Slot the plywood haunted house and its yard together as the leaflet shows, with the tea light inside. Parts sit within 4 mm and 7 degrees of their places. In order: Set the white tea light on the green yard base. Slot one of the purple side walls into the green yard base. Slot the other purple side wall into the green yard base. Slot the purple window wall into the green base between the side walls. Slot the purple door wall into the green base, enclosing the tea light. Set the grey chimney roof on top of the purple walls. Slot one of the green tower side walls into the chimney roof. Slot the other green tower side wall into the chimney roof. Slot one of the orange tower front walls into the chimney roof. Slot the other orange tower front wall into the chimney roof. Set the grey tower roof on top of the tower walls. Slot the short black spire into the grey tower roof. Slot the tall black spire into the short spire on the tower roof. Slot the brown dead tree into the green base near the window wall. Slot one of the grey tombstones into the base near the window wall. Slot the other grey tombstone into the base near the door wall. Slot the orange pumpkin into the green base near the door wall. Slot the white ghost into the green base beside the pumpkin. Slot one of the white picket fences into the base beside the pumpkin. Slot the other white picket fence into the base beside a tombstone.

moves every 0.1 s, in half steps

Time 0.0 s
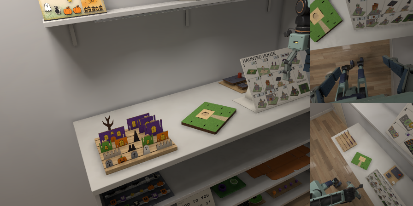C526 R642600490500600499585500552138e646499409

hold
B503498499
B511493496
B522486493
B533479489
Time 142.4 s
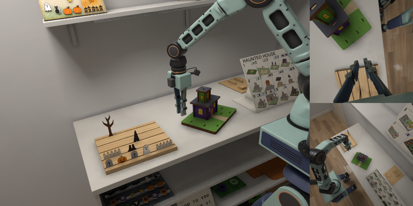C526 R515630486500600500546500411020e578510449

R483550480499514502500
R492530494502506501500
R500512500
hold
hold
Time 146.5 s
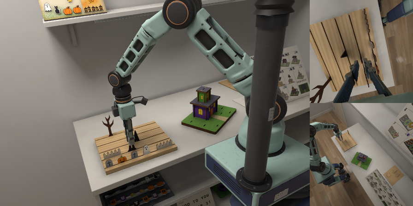C526 R458642459499600500539500408020e517515425

hold
hold
hold
R500514500
R500530500
R500538500
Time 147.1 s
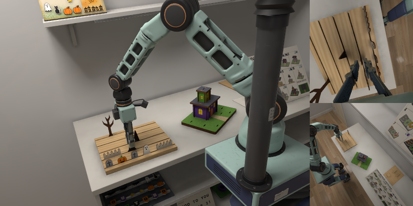C526 R458646459499600500539500408020e515517425

R500536500501500498480
R500524500
R500510500
hold
hold
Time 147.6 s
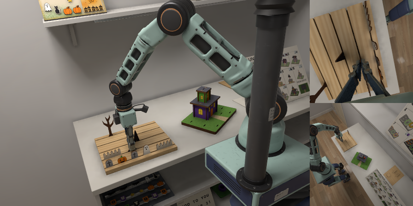C526 R458651459500600501539501408003e512519426

hold
R500484500
R502468501500498500500
R512456510500492500500
R527452521500486500500
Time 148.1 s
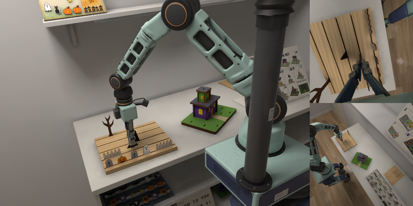C526 R460643460499600501543501410003e516516425

R548450536500484500500
R566450549500484500500
R575452556498486499500
R577456558498490499500
R575458556498492499500
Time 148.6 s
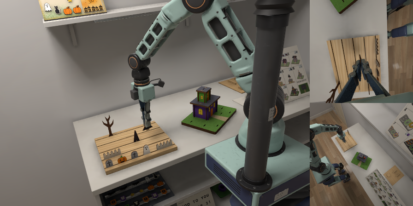C526 R479630474498600500554501416003e531507429

R578458556501492498500
R579462559501492498500
R579466559500492497500
R579468559500492497500
R579466559501492498500
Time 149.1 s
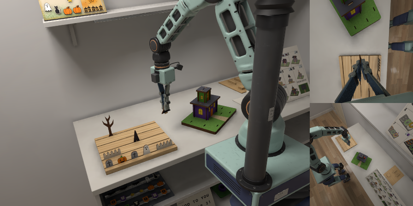C526 R501620490499600501561501421003e544502431

R580464557500492500500
R579464559500492500500
R580464560500492497500
R579464559501492498500
R577468558500492500500
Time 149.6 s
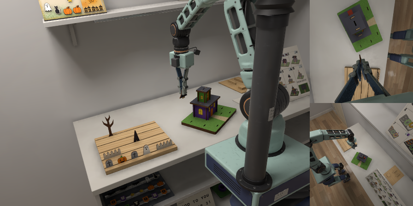C526 R523610506499600500567501426003e553500433

R581470559500492500500
R581474559501490498500
R581476559501488498500
R572486554501486498500
R562498548501484498500
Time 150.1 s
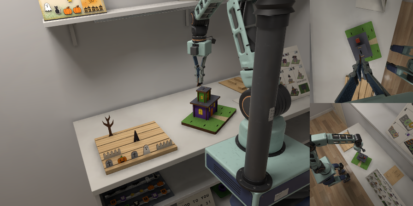C526 R544604522499600500575501434003e557501439

R539510531501488498500
R518518513500492500500
R503520503
R500516500501498498500
hold
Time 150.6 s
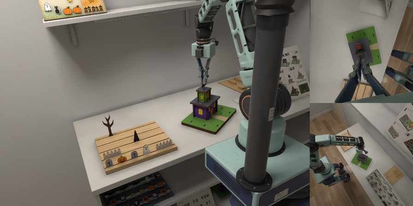C526 R548608524499600501579501438003e557503443

hold
R500500500
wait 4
R500502500
hold
R500506500
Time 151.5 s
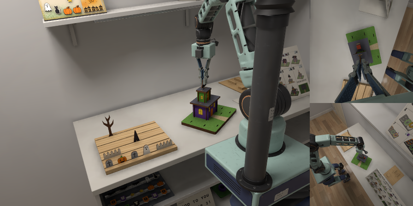C526 R548609524499600501579501438003e557503444

R500510500
R500512500
R500510500
R498510499
R500512500
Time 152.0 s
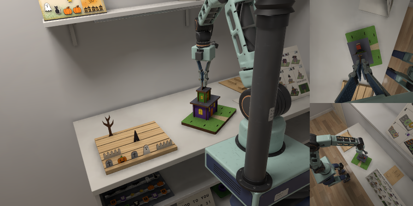C526 R548612524499600501579501438003e557504445

R500510500
hold
hold
R499500502
hold
hold
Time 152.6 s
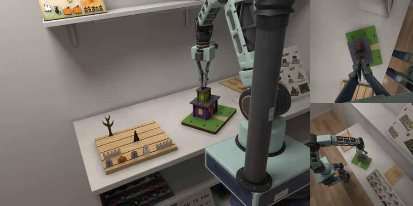C526 R548612524499600501579501438003e557504445

hold
R500502500500500500514
R500502500500500500506
hold
hold
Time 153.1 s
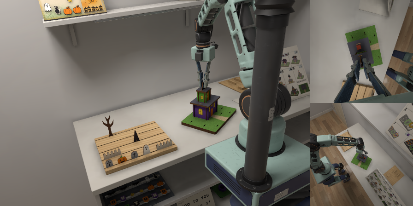C526 R548612524499600501579501438012e557504445

R502498501
R501488498
R501474498
R498462496499504502500
R494456495499508502508
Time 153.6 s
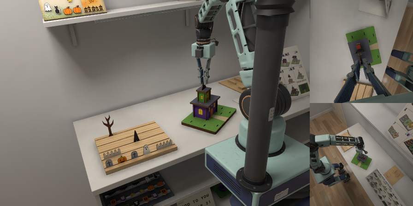C526 R548607524499600500578501437012e557503443

R473466485500512500500
R448482472498516499500
R426500458498516499500
R415512451500514500500
R411518448500512500500
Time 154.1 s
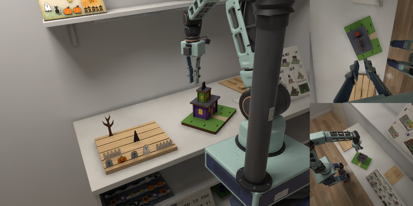C526 R532603516499600500569501428020e555500436

R412522449499512502500
R411526450499510502500
R412526449500508500500
R412526449500508500500
R410528445499510502500
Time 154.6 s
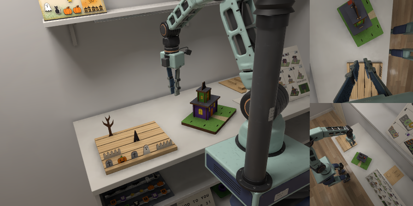C526 R508610502500600500562500421020e548501433

R411528448499510502500
R411528450499508502500
R411530450500508503500
R411532450502510501500
R412534449500510500500
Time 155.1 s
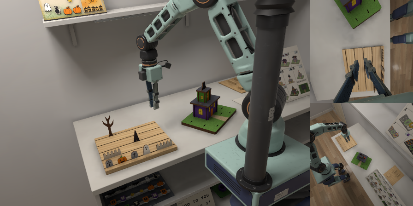C526 R483618488499600500554501416020e537505432

R415538451499510502500
R421544454500514503500
R428548455502518501500
R449544467500516500500
R473538485499512502500
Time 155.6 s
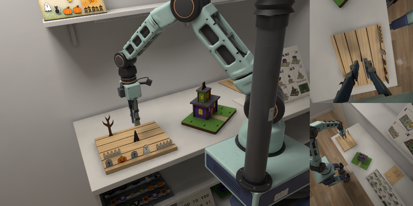C526 R463630476500600500542500409020e522513431

R491528498
R500518500
R500510500
hold
hold
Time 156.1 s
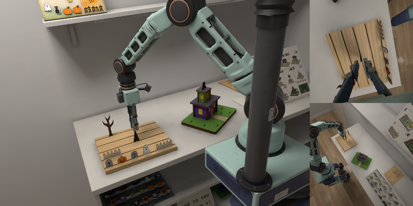C526 R462635475499600500540500408020e520515432

hold
hold
R499516502
R499534502502502501500
R499542502
R500540500500500500480
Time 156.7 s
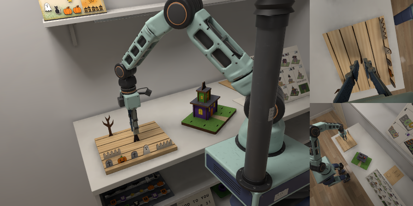C526 R462641475499600500539501408020e518517433

R502526501
R500512500
hold
hold
hold
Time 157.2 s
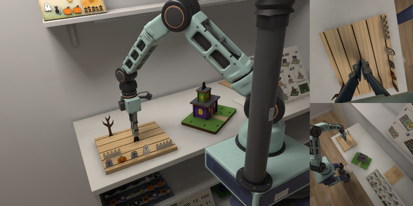C526 R462645476499600500539501408003e516519434

R500486500
R500474500500498500500
R502474501500488500500
R505482504500476500500
R512482508500468500500
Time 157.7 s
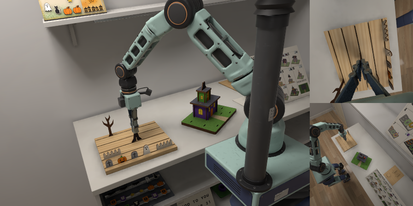C526 R462640476499600500548501412003e519516433

R519480511500466500500
R527478518498464499500
R533474520500464497500
R542470525500464500500
R550466527500464500500
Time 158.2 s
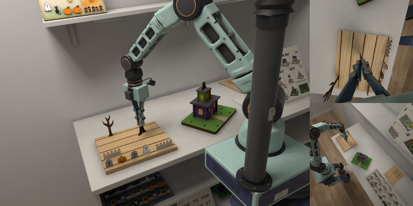C526 R470633480499600500575501434003e527511436

R558462534498464499500
R564460536498464499500
R571456540500464500500
R579454543501466498500
R579454546500468497500
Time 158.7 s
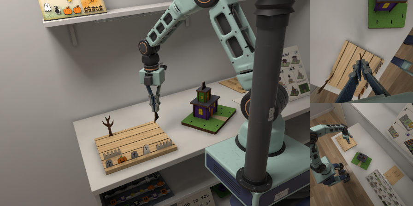C526 R489621491498600500593501462003e541505436

R579456543500468497500
R570460541498468499500
R561464536498468499500
R557466535501468498500
R558466536501468498500
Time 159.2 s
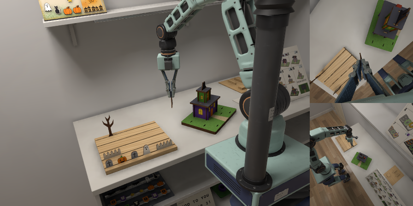C526 R508610501499600499600501492003e552501436

R568462540500468500500
R576458546498468499500
R579454549500466500500
R577458545501464498500
R573462541501464498500
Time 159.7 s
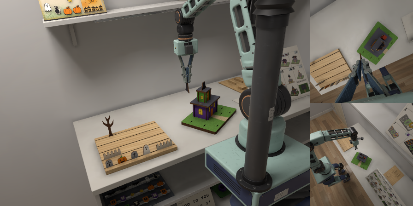C526 R528599513499600499597501525003e560500436

R565466537500464497500
R558472534498464499500
R549478529498464499500
R540482524501464498500
R533486520501464498500
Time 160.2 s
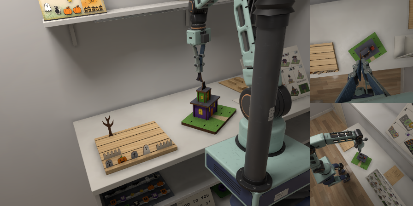C526 R544591521500600499583501556003e563500439

R525492514500464500500
R518498510500464500500
R510504506500472500500
R505510504500480500500
R502514501500490500500
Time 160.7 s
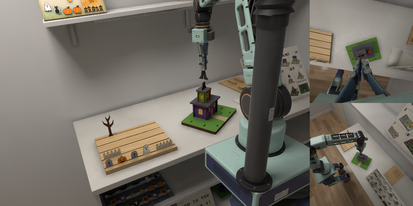C526 R548591524501600499563501578003e565501441

R500514500
hold
hold
R500500500
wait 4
R500502500500498500500
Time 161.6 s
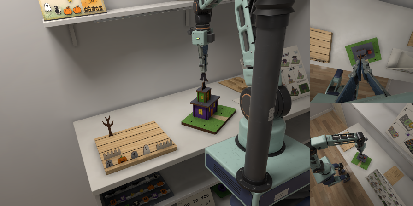C526 R548593524501600499562501578003e565501441

hold
R498506499
R498508499
R500510500
R500510500
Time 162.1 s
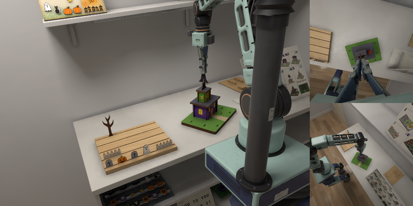C526 R548595524501600499562501579003e565501442

R500510500
R500510500
R500510500
R500510500
R500510500
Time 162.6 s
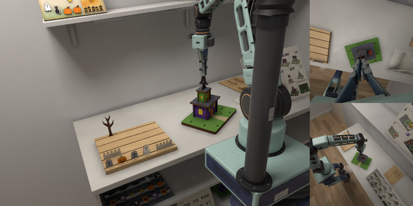C526 R548598524501600499562501579003e565501442

R500510500
R500510500
R500510500
R500510497
R500510497
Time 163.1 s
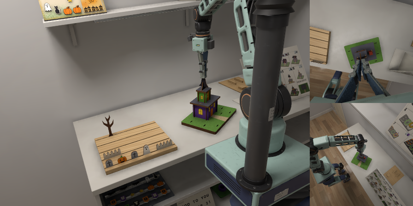C526 R548601523501600499562501579003e564502443

R500510500
R500510503
R500510500
R501510498
R500510500
